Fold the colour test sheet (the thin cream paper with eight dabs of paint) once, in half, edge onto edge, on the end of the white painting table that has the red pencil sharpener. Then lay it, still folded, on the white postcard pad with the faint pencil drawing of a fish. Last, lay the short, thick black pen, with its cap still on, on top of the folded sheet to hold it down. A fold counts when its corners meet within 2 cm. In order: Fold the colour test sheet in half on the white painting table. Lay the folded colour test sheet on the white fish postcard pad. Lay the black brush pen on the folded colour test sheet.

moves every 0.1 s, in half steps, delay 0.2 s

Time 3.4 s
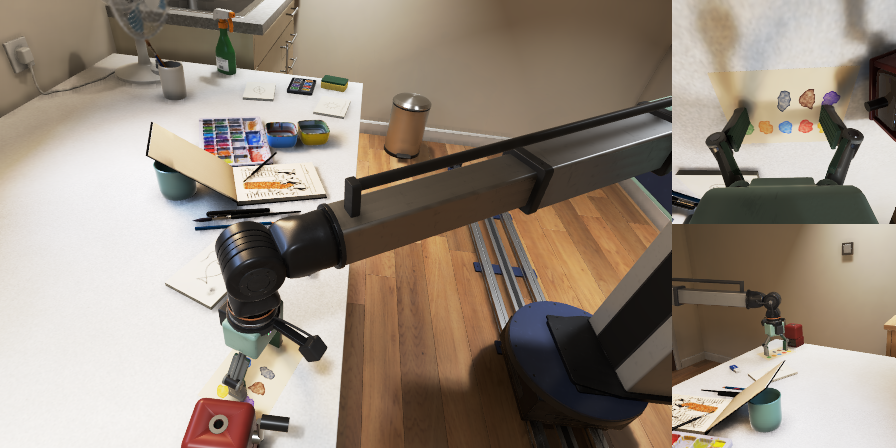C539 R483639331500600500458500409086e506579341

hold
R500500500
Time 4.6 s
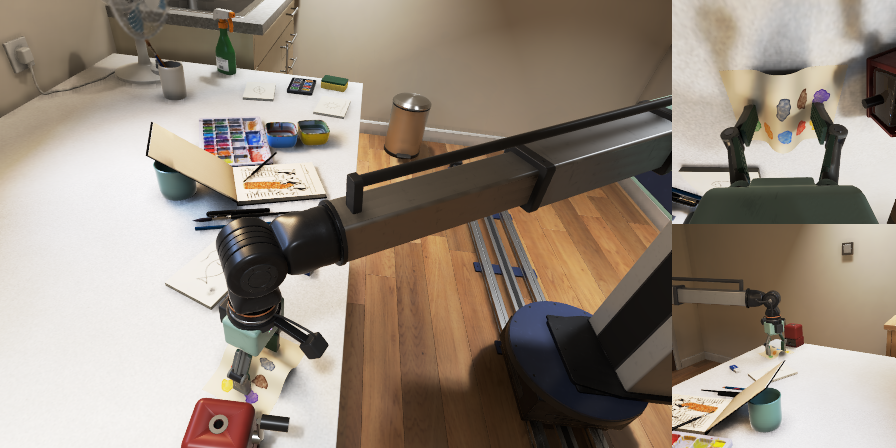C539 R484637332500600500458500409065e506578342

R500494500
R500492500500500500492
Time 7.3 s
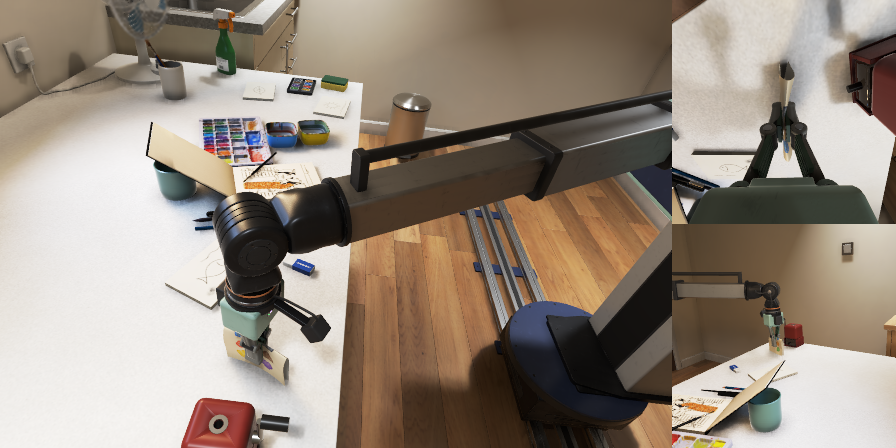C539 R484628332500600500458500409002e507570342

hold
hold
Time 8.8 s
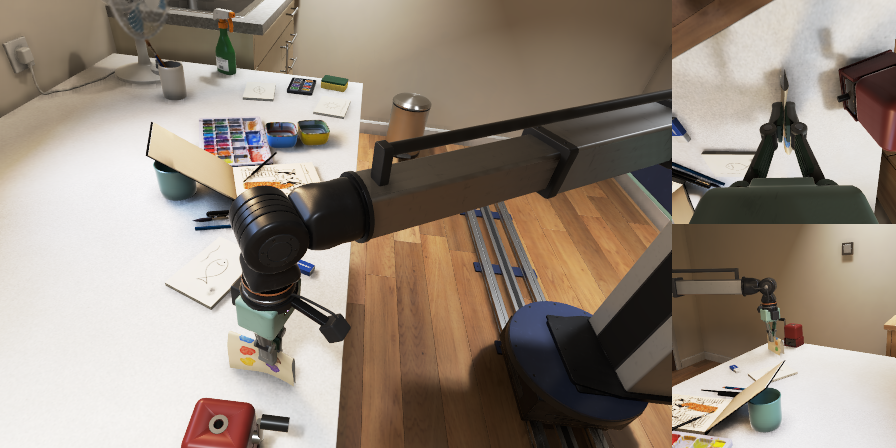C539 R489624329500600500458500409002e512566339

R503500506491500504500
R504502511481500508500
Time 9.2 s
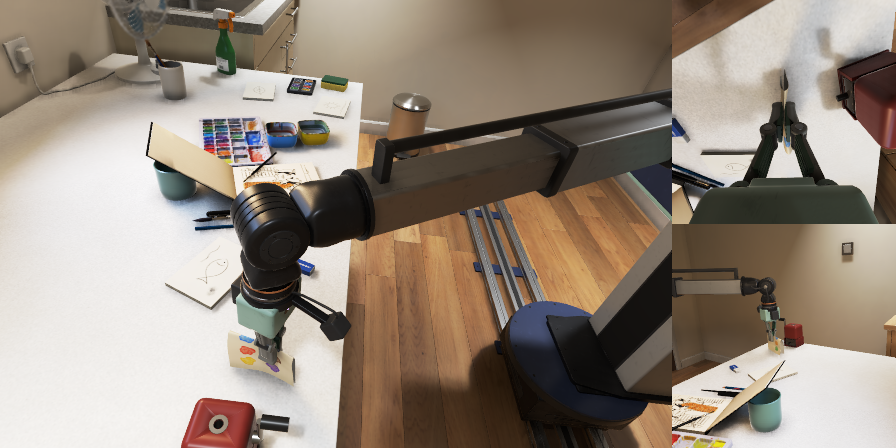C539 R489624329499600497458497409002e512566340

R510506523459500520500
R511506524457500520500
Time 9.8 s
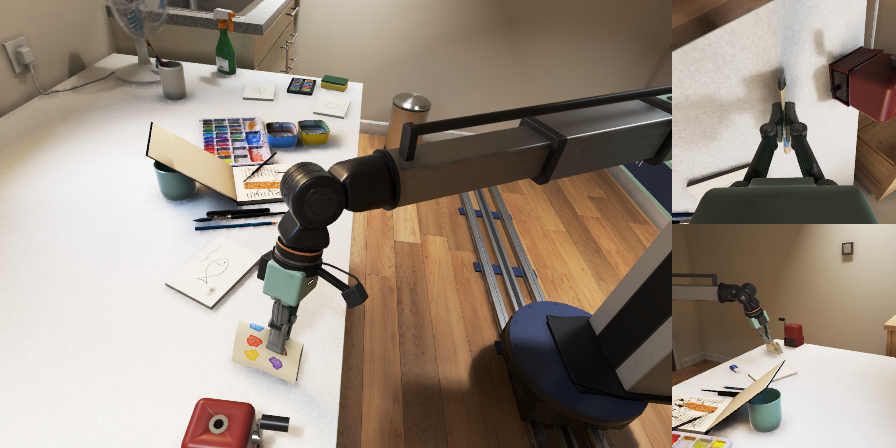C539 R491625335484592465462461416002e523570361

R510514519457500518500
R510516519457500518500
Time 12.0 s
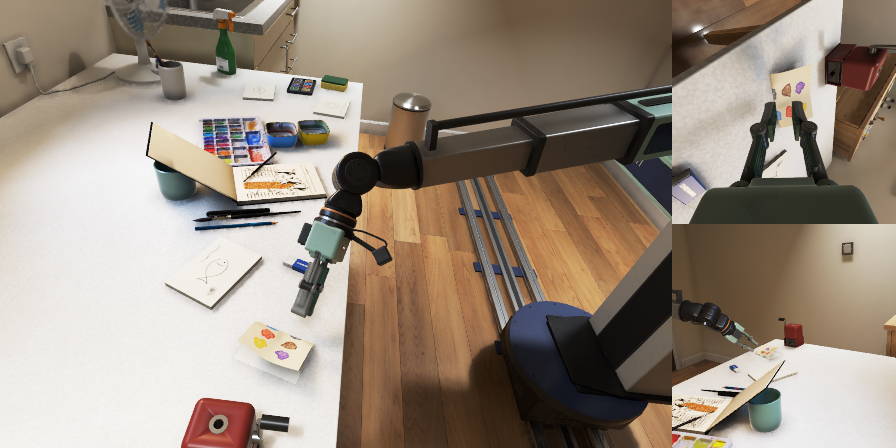C539 R500626352471573438470432434020e540583394

R500500488545500479500
R500500488545500479494
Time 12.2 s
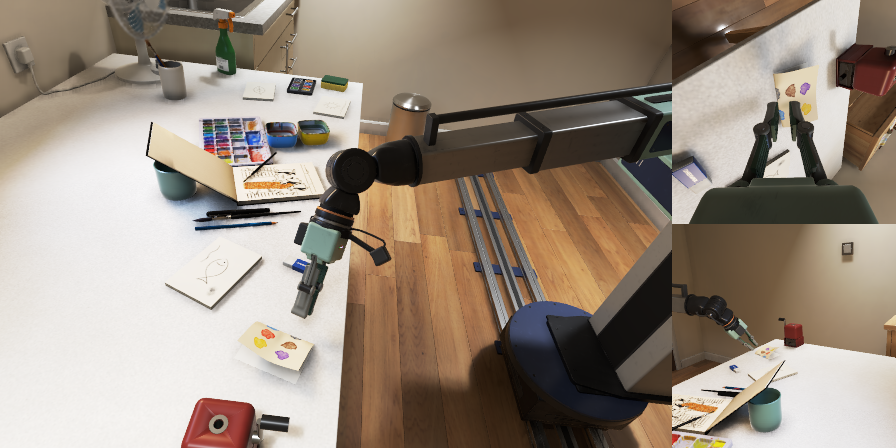C539 R500626351476582448466443425014e538578389

R500500488545500479500
R498498488545500479495
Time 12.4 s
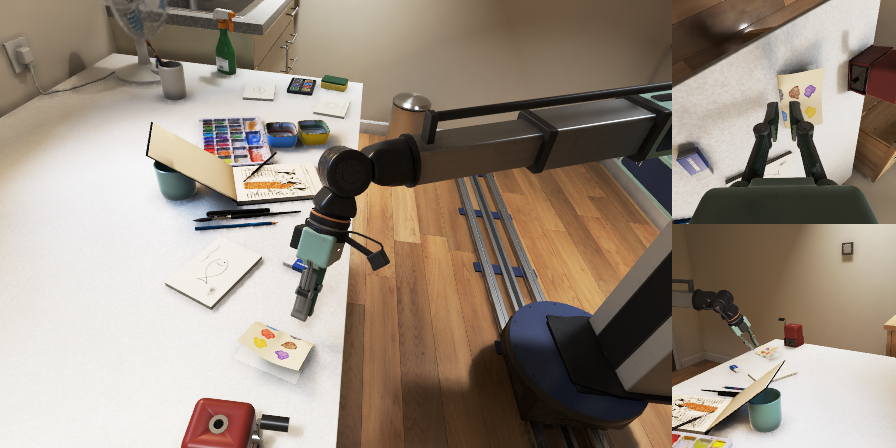C539 R500626350481589459463455419010e535574382

R500498488543500480500
R500498490543500480500
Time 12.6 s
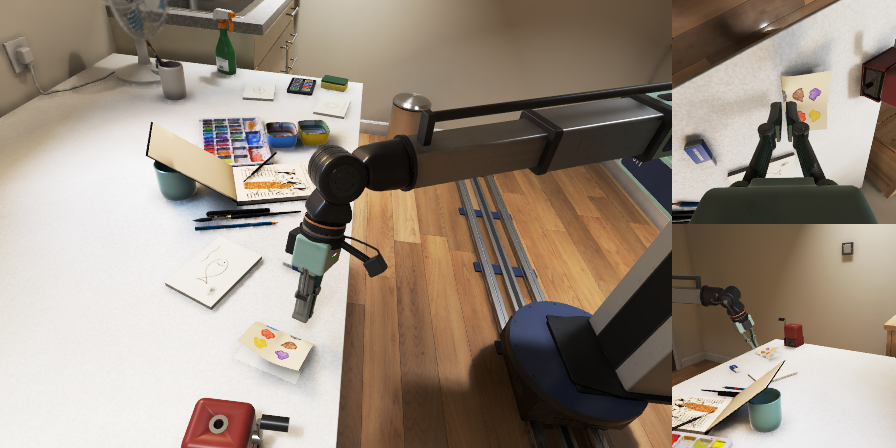C539 R500626349487595471461468414002e532571375

R501500492538500483500
R501498494530500486500
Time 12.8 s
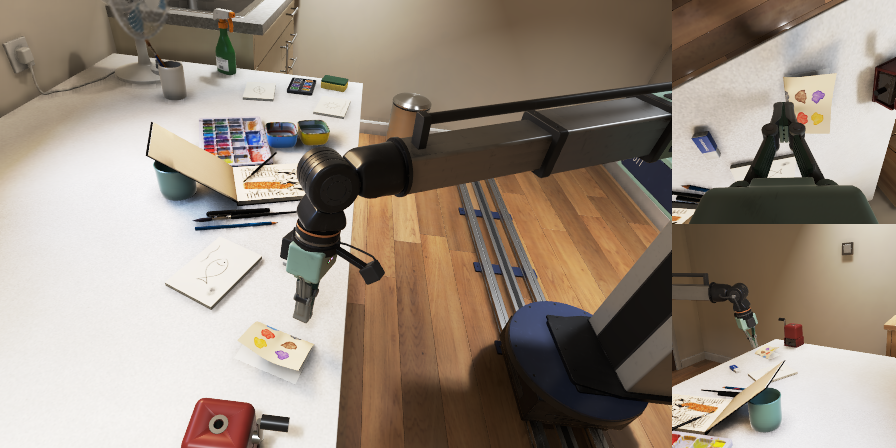C539 R499626348493598483459482411000e528569368

hold
R499498496508500497500
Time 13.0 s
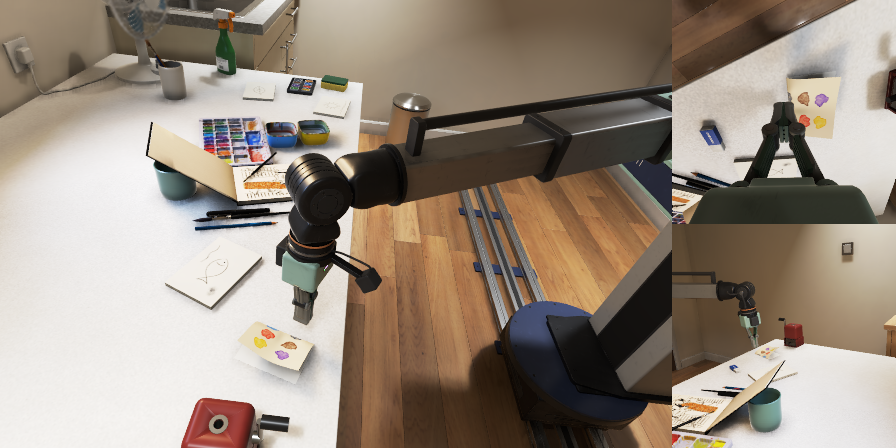C539 R499626348498600495458494409000e525568361

hold
hold
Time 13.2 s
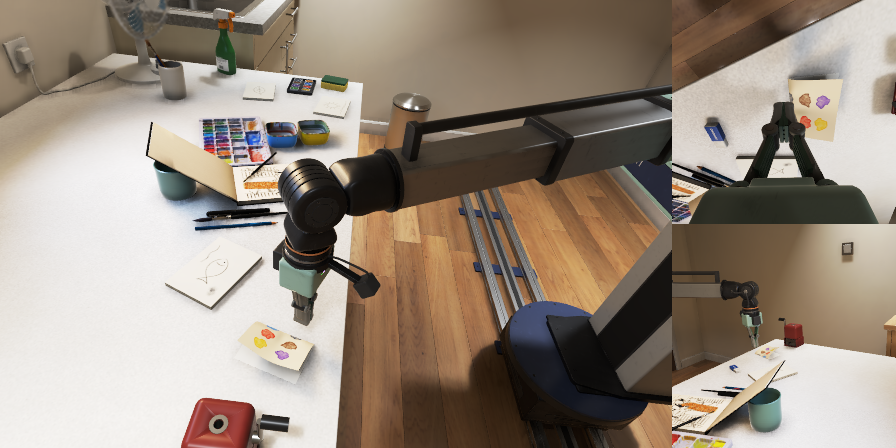C539 R500626347500600499458499409000e523568357

R500500500
hold
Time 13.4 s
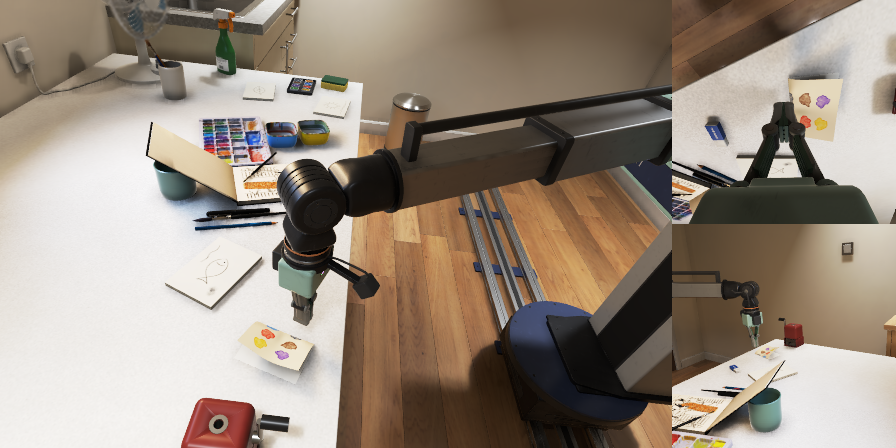C539 R499626347500600500458500409000e523567357

R503508495500498500500
R506520489500494500500
R509532482500492500500
R509538484500492500500
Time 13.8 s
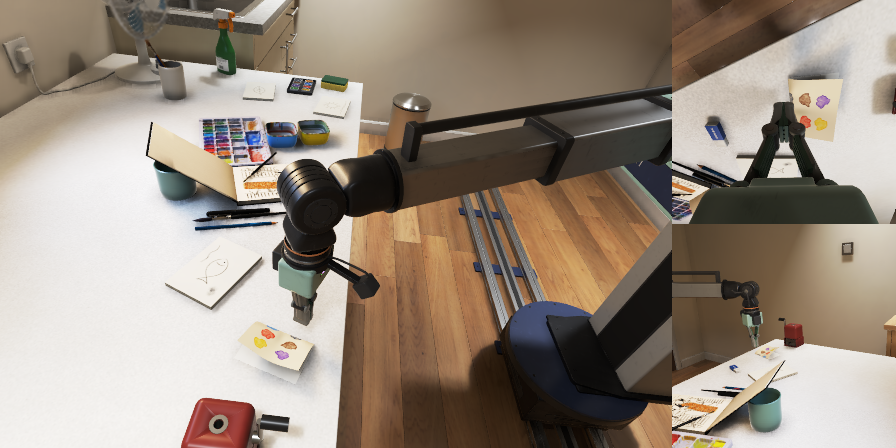C539 R500626347500600500459500409000e523568356

R506538489500494500500
R503534495
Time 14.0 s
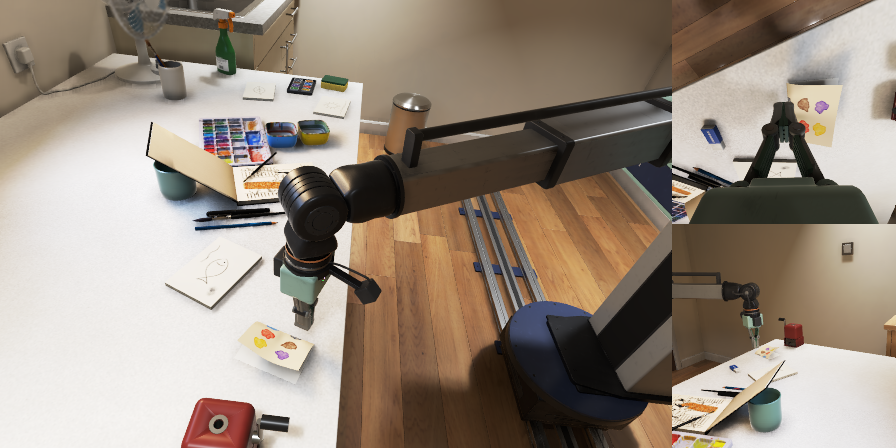C539 R500628346500600500461500408000e523570355

R502530498
R500530500
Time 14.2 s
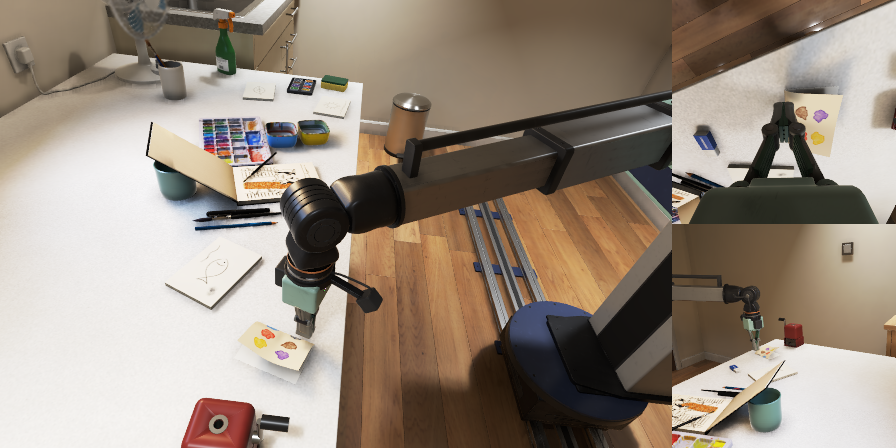C539 R501632345500600500463500407000e524573354

R500524500
R500516500
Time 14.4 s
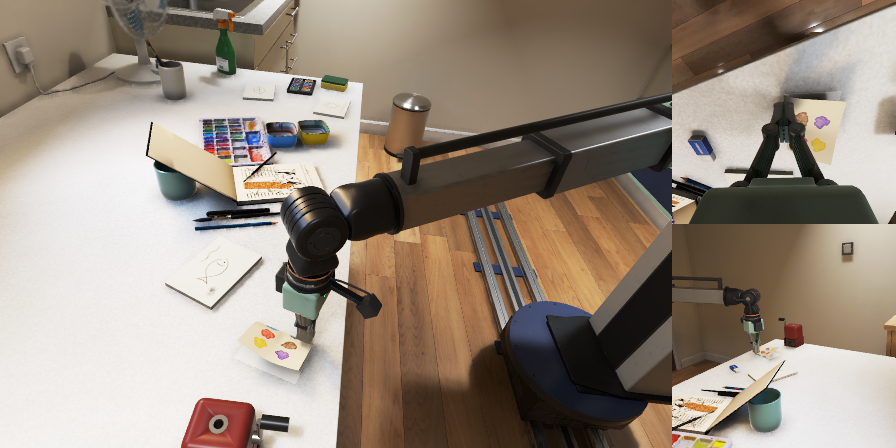C539 R501634344500600500463500407000e524575354

R500502500
R500488500
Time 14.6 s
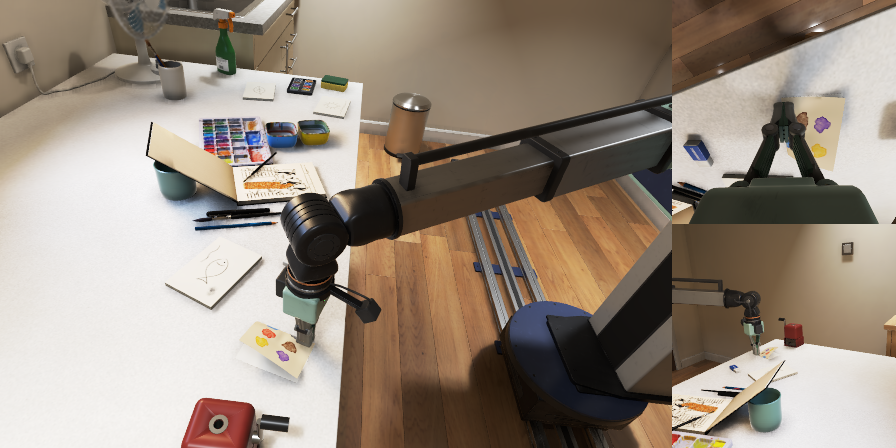C539 R501636344500600500463500407000e524577354

R491478504
R474474511
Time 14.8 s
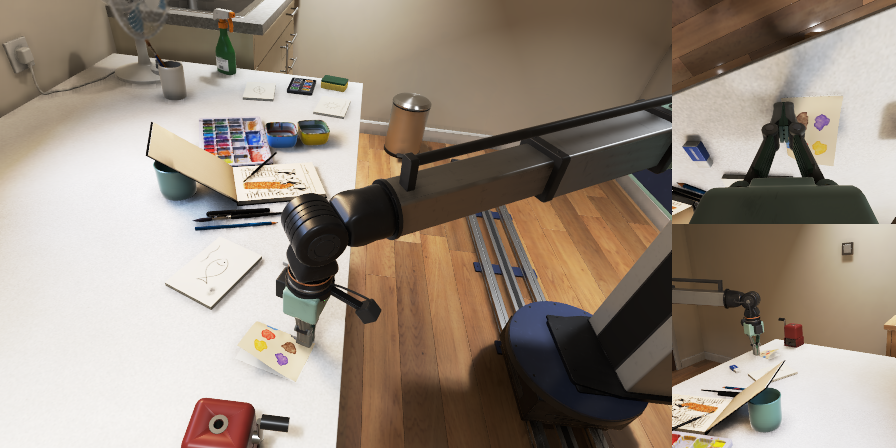C539 R501636344500600500463500407000e524577354

R462486515
R464504513
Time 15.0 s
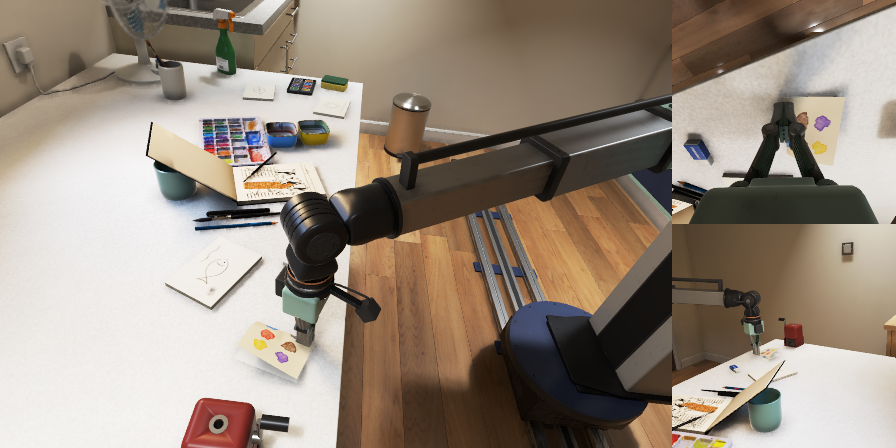C539 R501635344500600500463500407000e524576354

R477518508
R489526504
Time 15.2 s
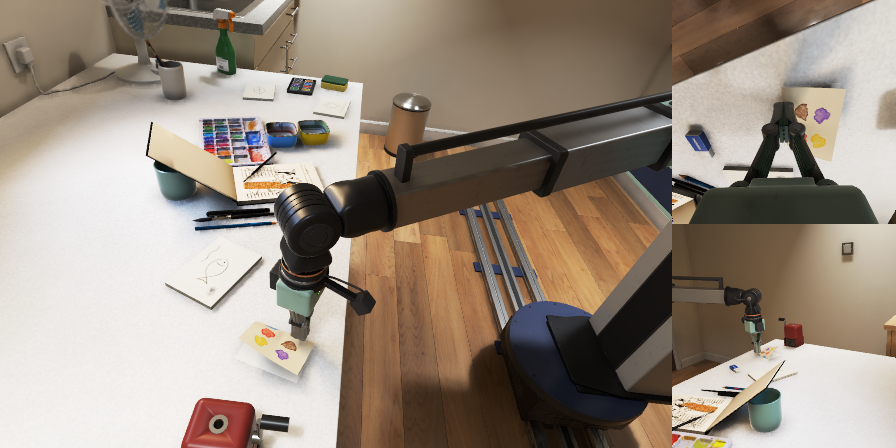C539 R498633346500600500463500407000e521574355

R496524503
hold
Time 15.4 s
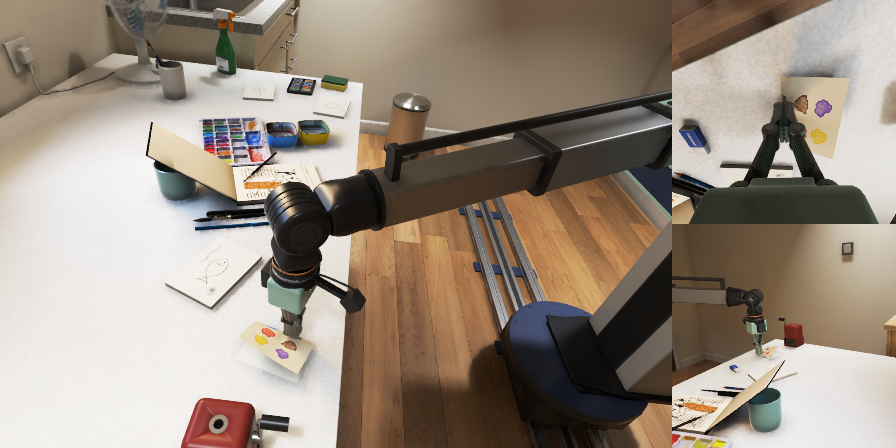C539 R495634346500600500463500407000e518575356

R500502502
R500488500
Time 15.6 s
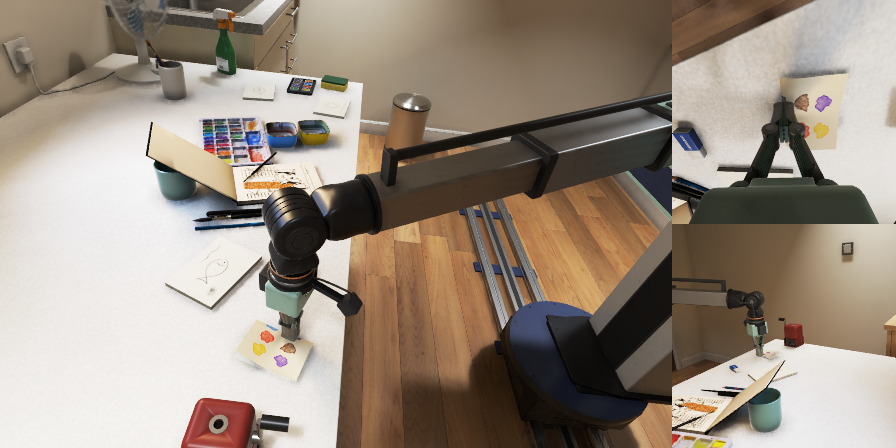C539 R495636347500600500463500407000e518577356

R491478504
R474474511
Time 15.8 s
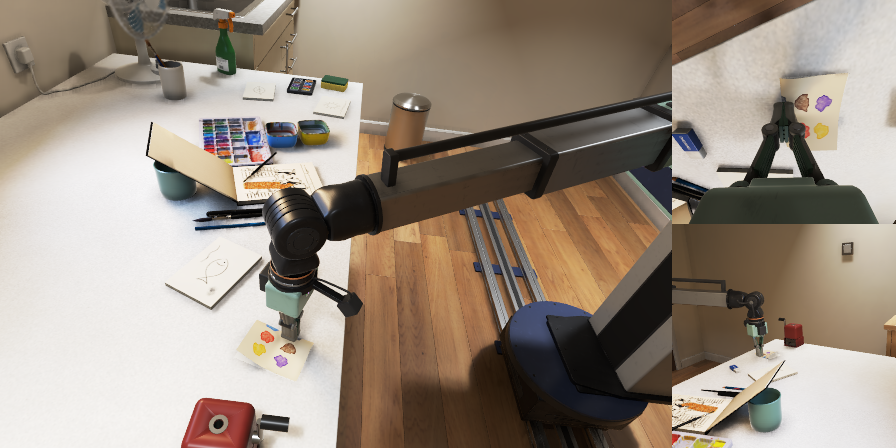C539 R495636347500600500463500407000e518577356

R462486515
R464504515
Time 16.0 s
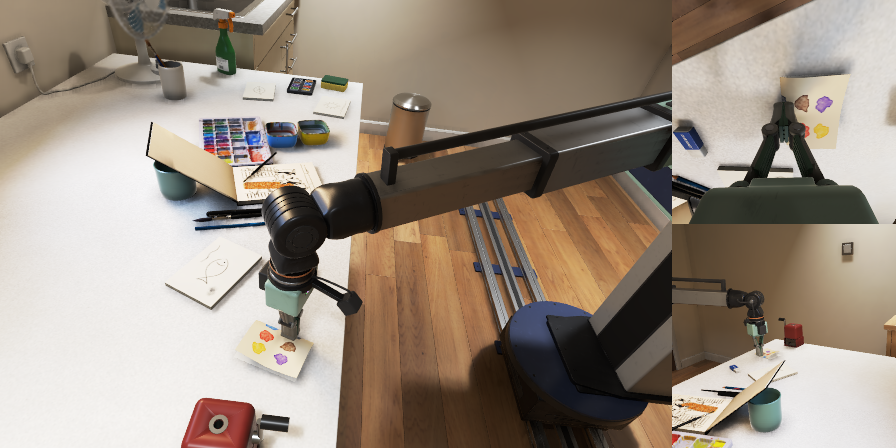C539 R495635347500600500463500407000e518576356

R477518508
R491526504
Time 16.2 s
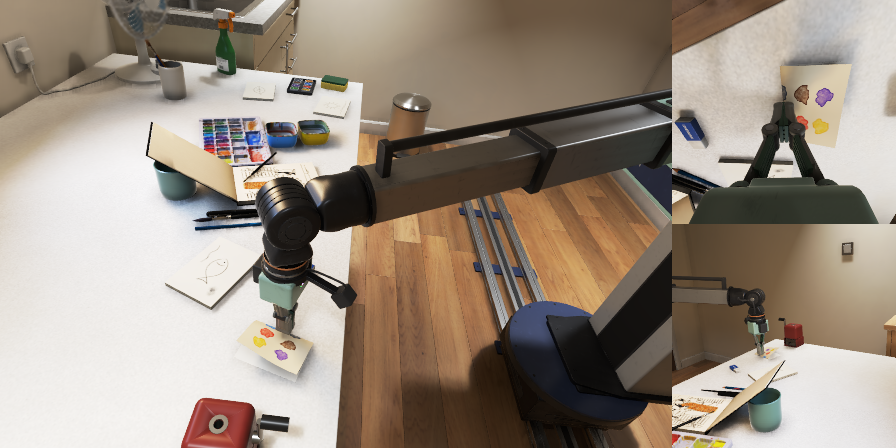C539 R491633348500600500463500407000e515574357

R496524501
R500516500
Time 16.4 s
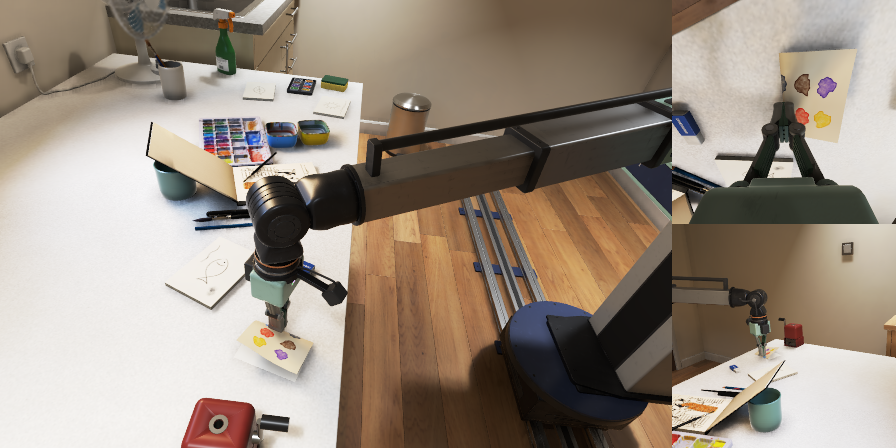C539 R489634349500600500463500407000e512575358

R500502500
R500488500
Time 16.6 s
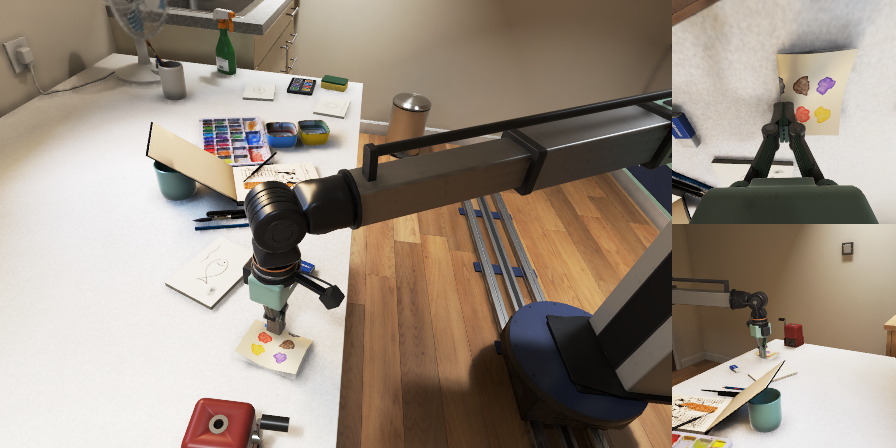C539 R489636349500600500463500407000e512577358

R491478504
R474474511
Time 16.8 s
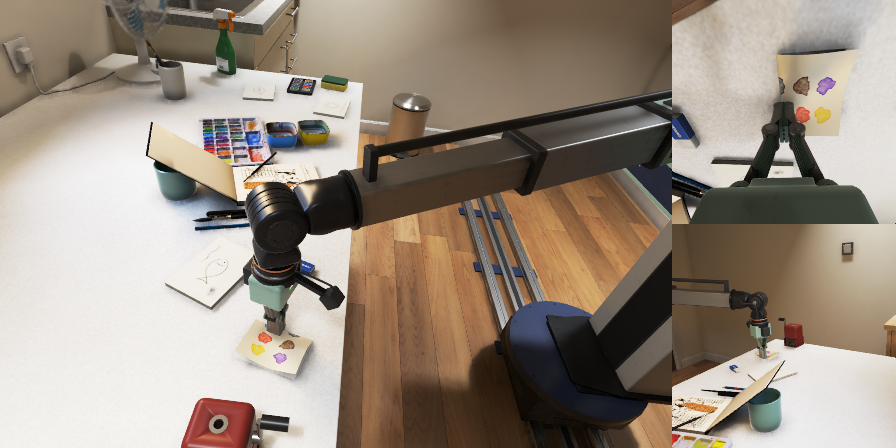C539 R489636349500600500463500407000e512577358

R462486515
R464504515
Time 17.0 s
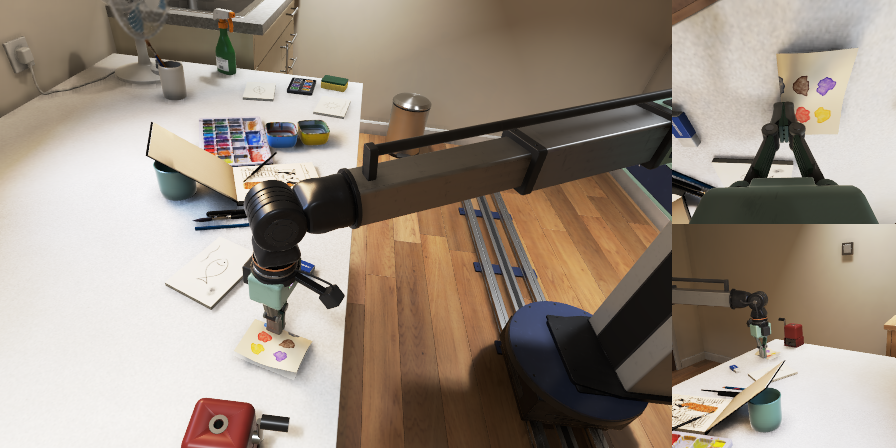C539 R488635349500600500463500407000e512576358

R477518508
R489526504
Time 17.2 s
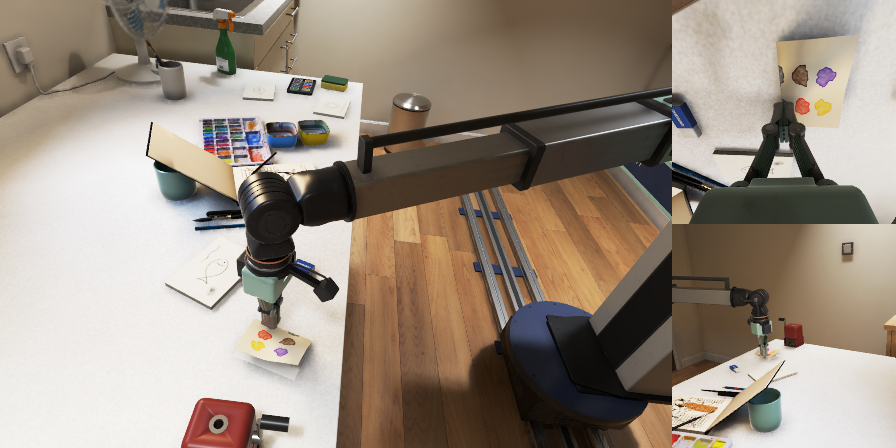C539 R485633351500600500463500407000e509574359

R496524501
hold
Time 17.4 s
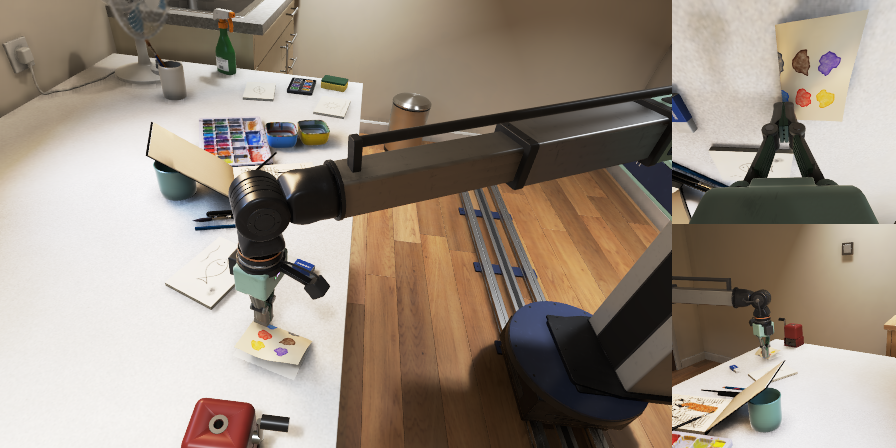C539 R483634352500600500463500407000e506575360

R500502500
R500488500
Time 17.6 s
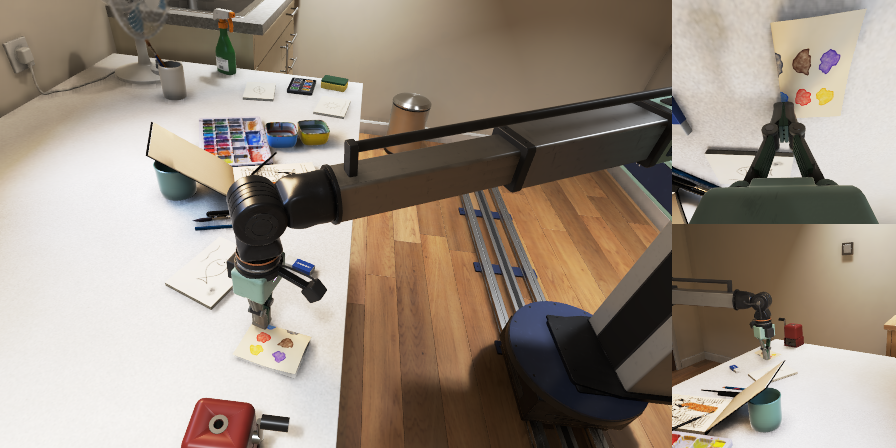C539 R482636352500600500463500407000e506577360

R504476497
R509468494
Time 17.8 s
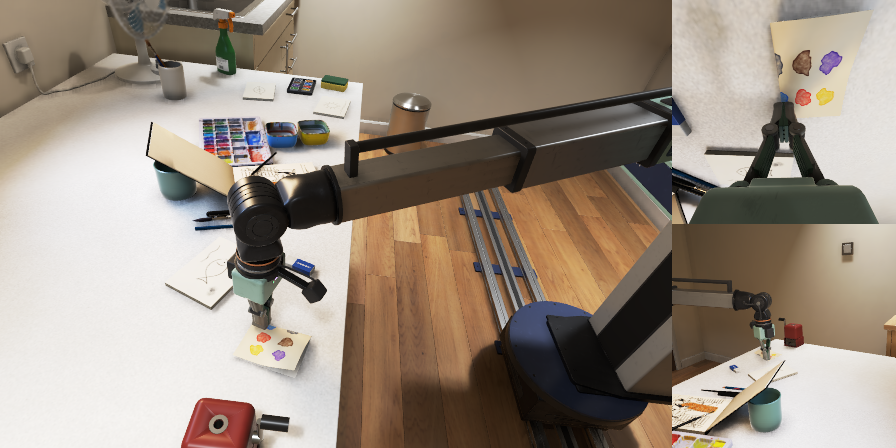C539 R482636352500600500463500407000e506577360

R514470487500500500523
R516476479498500500500
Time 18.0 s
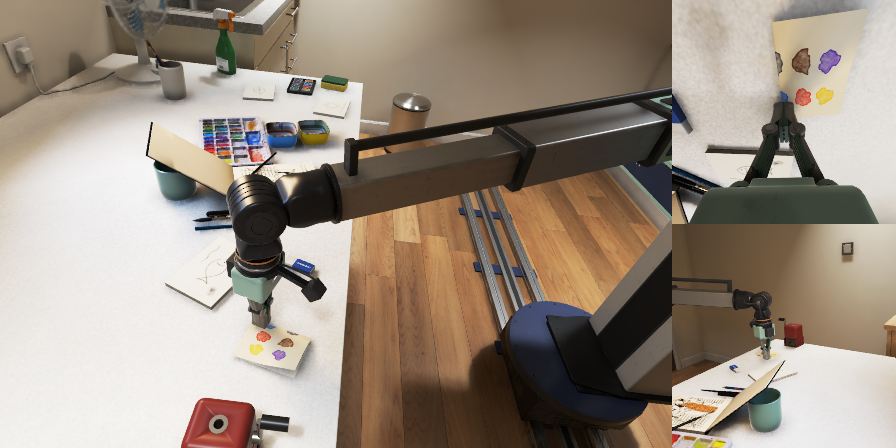C539 R482635352500600500463500407000e506576360

R519482470498500500540
R518490464498500500540
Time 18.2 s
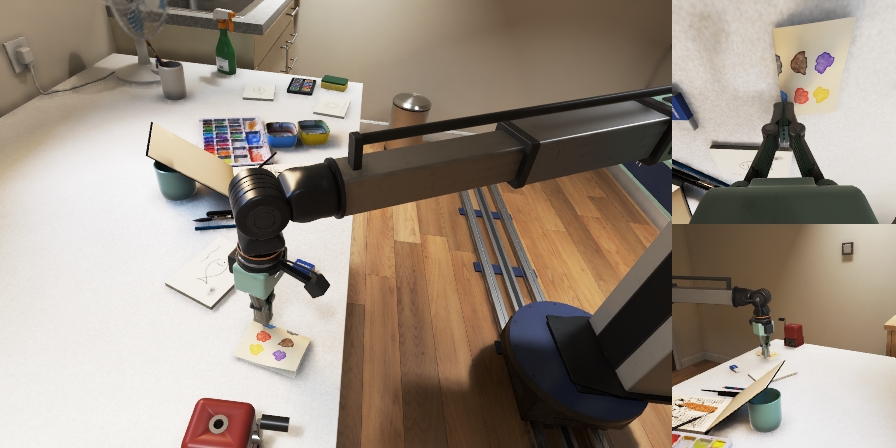C539 R483632351500600500463500407000e507573359

R517496462498500500540
R515498461496500503534
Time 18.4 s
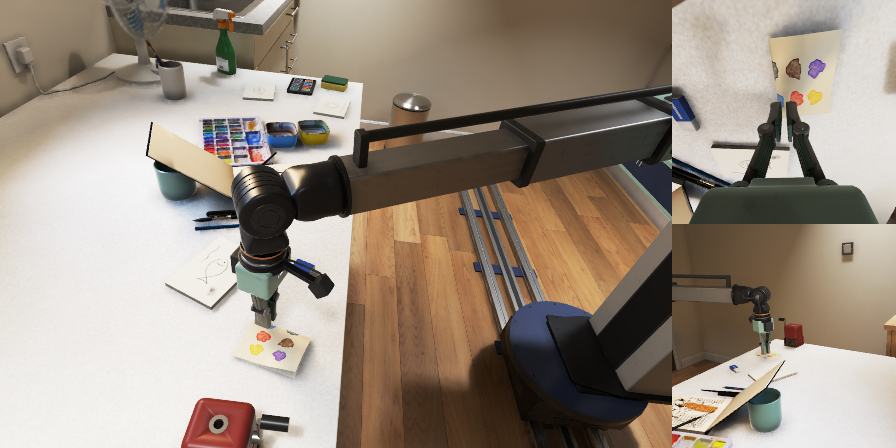C539 R485630349500600499463499407016e508572358

R515498463496500503531
R513498469
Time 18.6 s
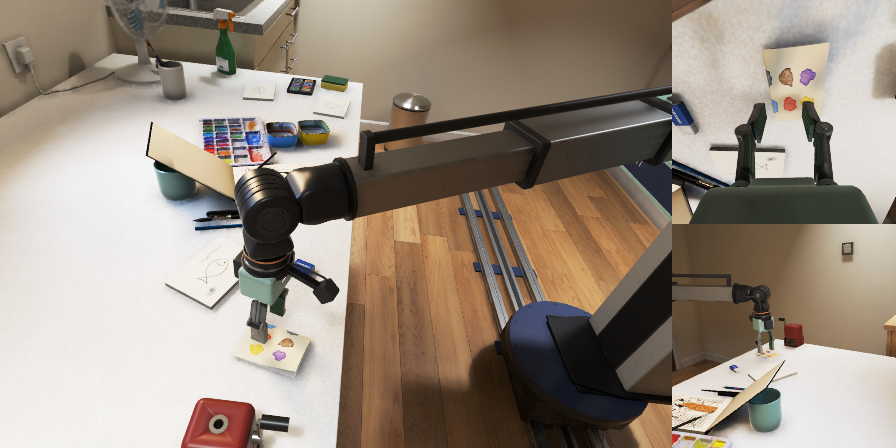C539 R486630345500600499463499407055e510571355

R509498480498500500500
hold
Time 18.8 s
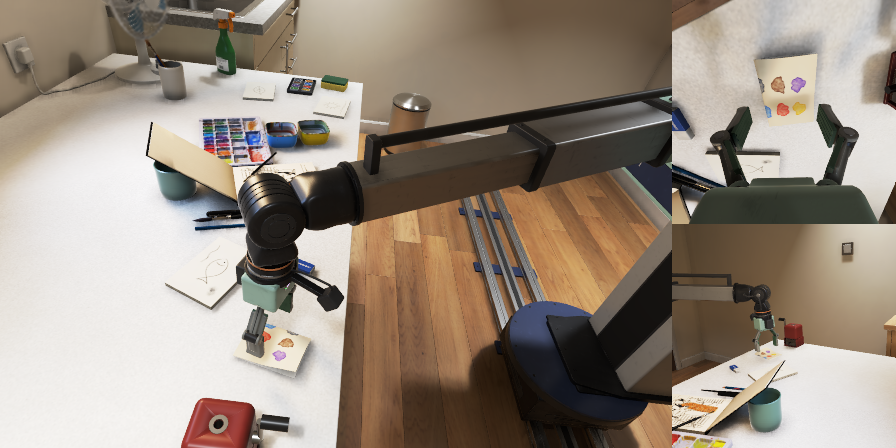C539 R488630342499600498463497407086e512571353

hold
hold
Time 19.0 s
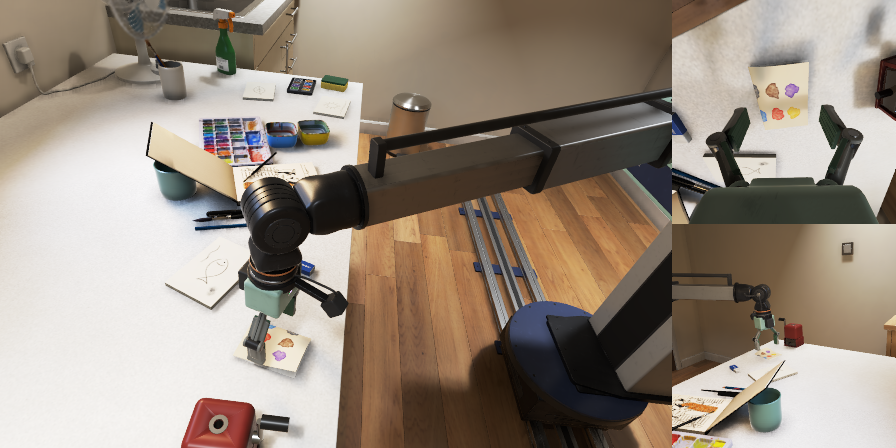C539 R489629340499600497463497407086e512571351

hold
R498514502500496500500
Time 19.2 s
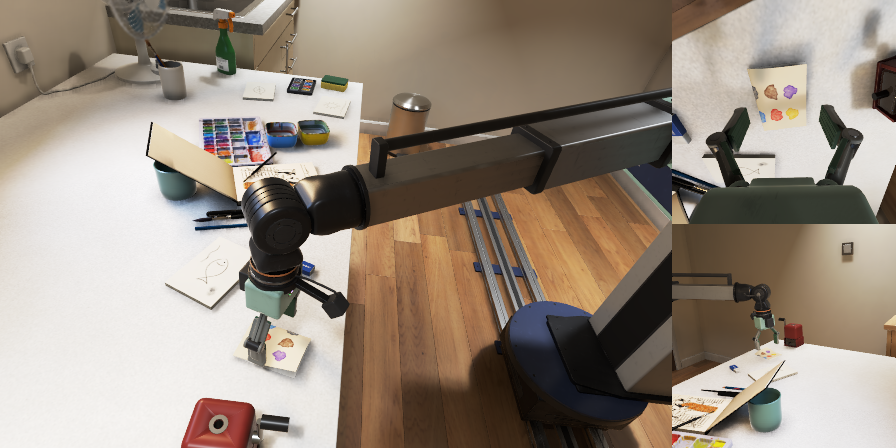C539 R489629340499600497463497407086e513571351

R497528505500492500500
R495544507502490500500
R495548507502490500500
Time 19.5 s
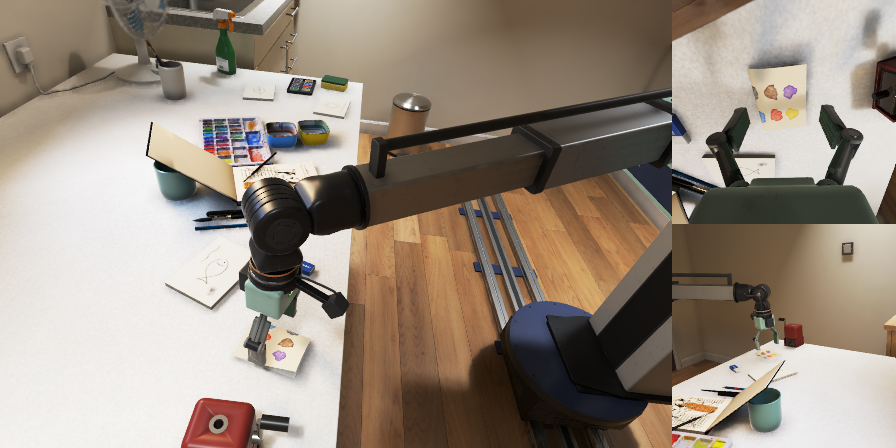C539 R489630340499600497463496407086e513571351

R497540505
R498528502500496500493
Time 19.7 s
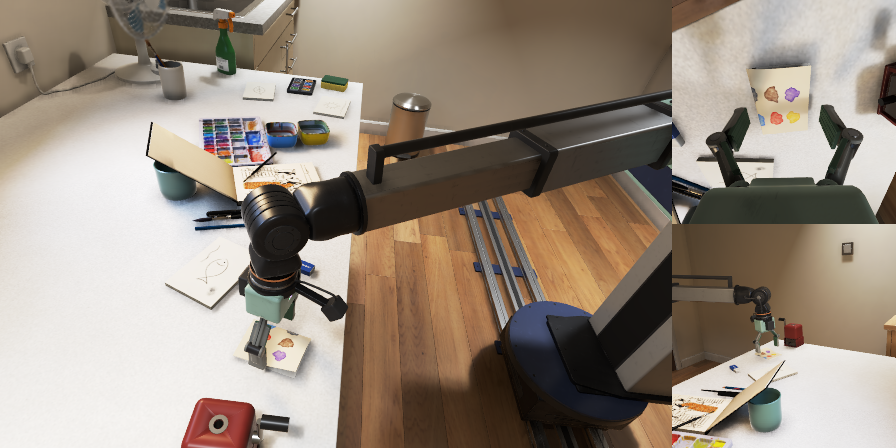C539 R488633340499600497466497406086e512574351

hold
R500502500500500500490
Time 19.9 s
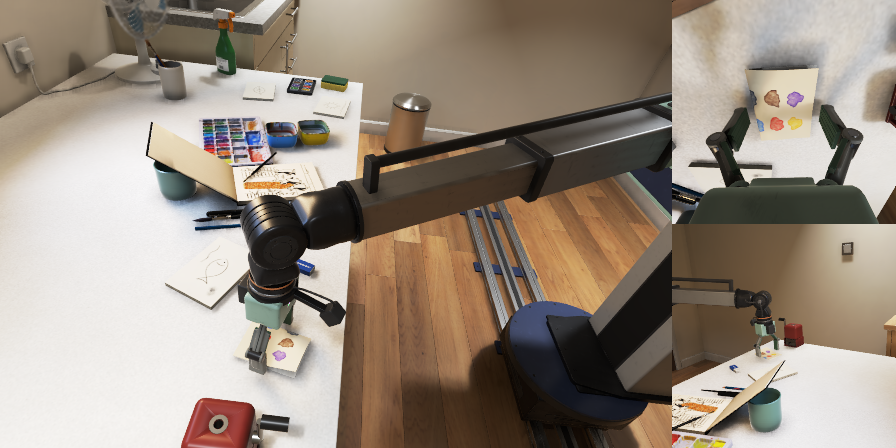C539 R488637341499600498469497405086e512578351

R500502498
R499502496498500500495
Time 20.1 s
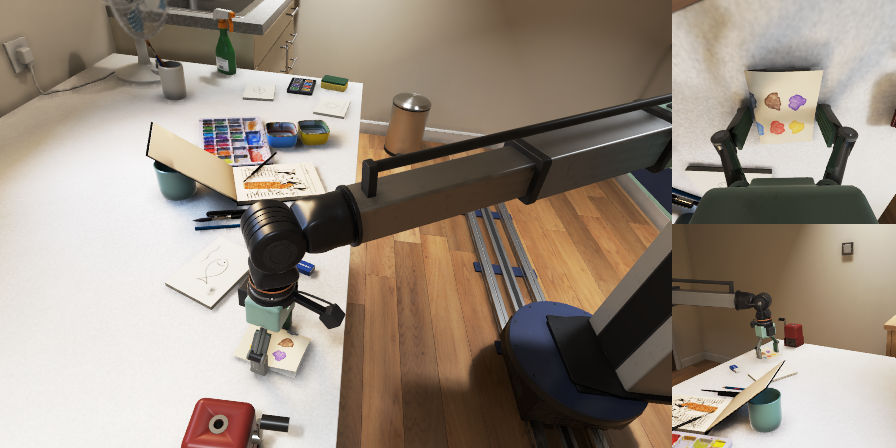C539 R488638341499600498469498405079e512579352

R500500498498500500500
R500502498498500500494
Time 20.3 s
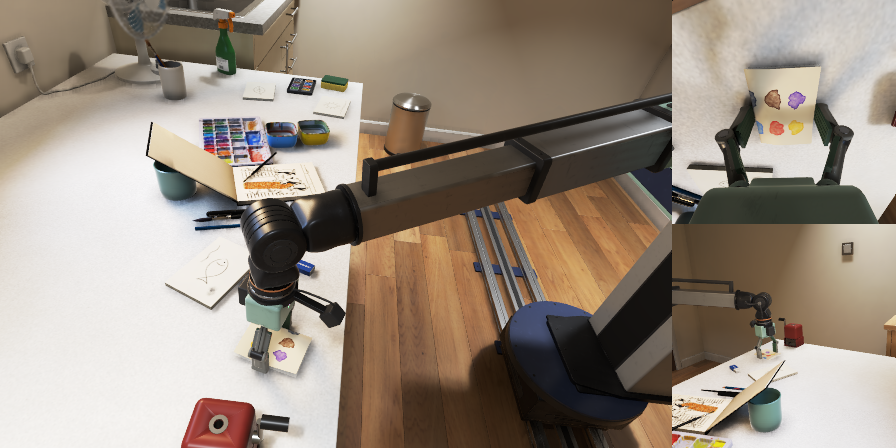C539 R488638341499600498469498405075e511579351

R500500498
hold
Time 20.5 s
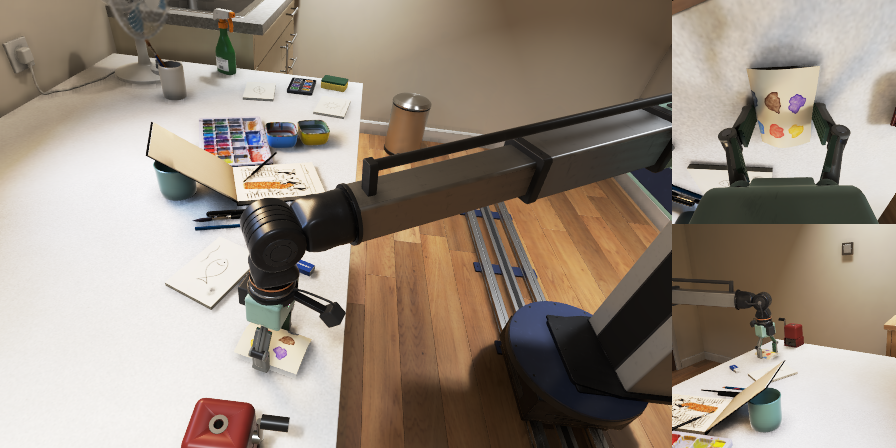C539 R488638341499600498469498405071e512578351

R500500498
R500500498
